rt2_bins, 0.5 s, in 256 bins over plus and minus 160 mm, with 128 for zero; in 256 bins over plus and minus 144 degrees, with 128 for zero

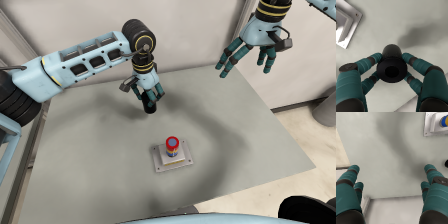R 463 -261 278, 0 0 -100, -5 100 0, 112, tips 19 -66 131, 19 66 131, -19 66 131, -19 -66 131. L 493 27 143, 2 0 -100, 71 70 1, 32, tips 19 24 130, 19 -24 130, -19 -25 131, -19 25 130. Base. Camera 127 -8 554, 58 -6 -81, -10 -100 0

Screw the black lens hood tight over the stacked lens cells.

0 128 128 128 128 128 128 0 128 128 128 128 128 128 128 128 128 128 128 128 39 91 169 128 128 131 215 128 128 128 128 128 128 128 128 128 128 128 128 128 128 128
